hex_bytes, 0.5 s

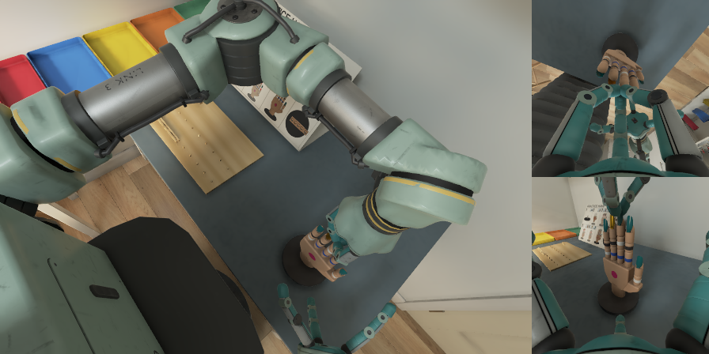R 180 527 32, 16 0 99, 85 50 -14, 142, tips 0 -109 127, 96 55 129, -96 55 129. L 187 447 113, -1 100 0, 99 1 12, 0, tips 0 8 145, 6 -3 146, -8 -4 146. Base. Camera 690, 10 88 46, 99 -11 0

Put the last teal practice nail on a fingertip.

8008008008008008000008008008008008008008008008007FE80980B800800800F8880D86182A83F7D781A79B7B2835800800800
